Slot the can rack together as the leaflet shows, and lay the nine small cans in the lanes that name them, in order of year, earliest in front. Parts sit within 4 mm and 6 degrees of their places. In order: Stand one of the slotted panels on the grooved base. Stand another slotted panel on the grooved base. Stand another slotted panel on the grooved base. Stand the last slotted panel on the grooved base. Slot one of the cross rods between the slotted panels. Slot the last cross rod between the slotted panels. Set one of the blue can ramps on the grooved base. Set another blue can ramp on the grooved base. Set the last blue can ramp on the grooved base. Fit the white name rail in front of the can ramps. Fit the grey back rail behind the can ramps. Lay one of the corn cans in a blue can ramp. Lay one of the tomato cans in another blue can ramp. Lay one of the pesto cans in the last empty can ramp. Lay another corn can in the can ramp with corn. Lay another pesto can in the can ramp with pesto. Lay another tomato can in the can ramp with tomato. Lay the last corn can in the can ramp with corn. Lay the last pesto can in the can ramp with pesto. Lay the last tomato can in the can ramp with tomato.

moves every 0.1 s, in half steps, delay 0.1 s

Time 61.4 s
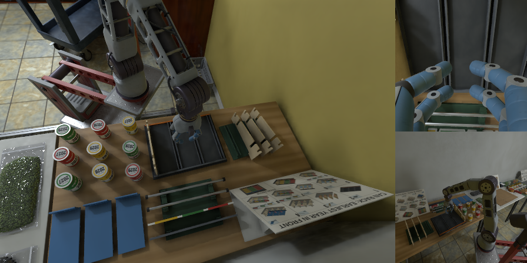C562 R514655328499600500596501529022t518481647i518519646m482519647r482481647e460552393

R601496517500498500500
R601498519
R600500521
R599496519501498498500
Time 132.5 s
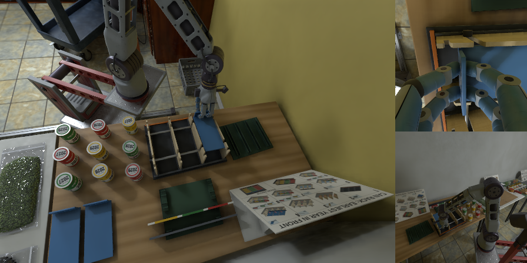C562 R529667362502597477527477406000t518494645i518508646m482508646r482494645e458550408

R496528499
R498530499
R498526501
R499518504t500523486m500464474r500533478
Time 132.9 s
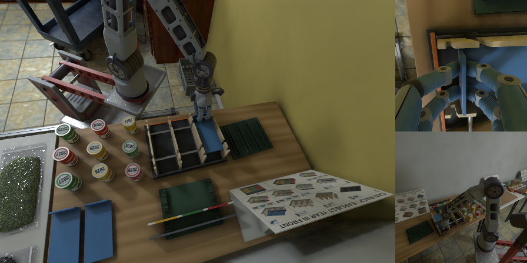C562 R528673361509597479526477406000t518494645i518508646m482508646r482494645e459550406

R498512509
R499508504
R499504498
hold
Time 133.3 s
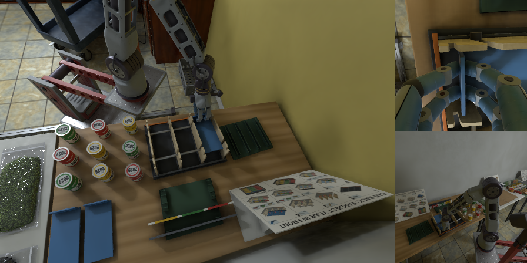C562 R528675362509597478526477406000t518494645i518508646m482508646r482494645e460550406

hold
hold
R500502500t500519489i500469481m500470481r500528484
Rt500508496i500487494m500487494r500511495
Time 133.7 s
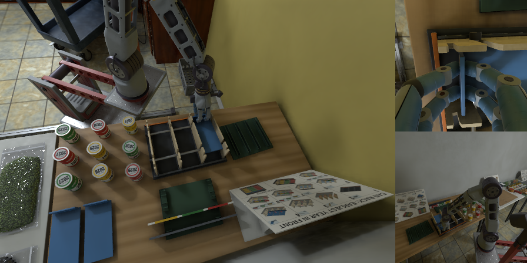C562 R528675362509597478526477406000t518494645i518508646m482508646r482494645e460550406

Rt500499500i500500501m500500501r500500501
R500500500i500501500m500501500r500499500
R500498500
R500494500t500500499i500500499m500500499r500500499
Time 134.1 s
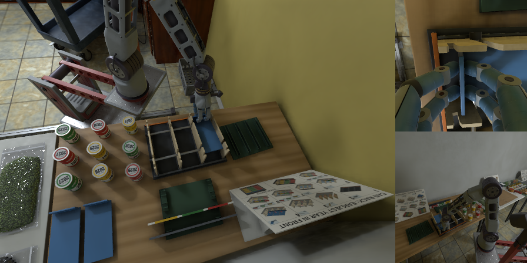C562 R528675362509597478526477406002t518492646i518510647m482510647r482492647e460550406

R497468505t500498499i500502499m500501499r500498499
R493440504t500499499i500501499m500500499r500500499
R477428484502500501500t500496500i500504499m500504499r500495500
R457434458t500495501i500504500m500505500r500494501
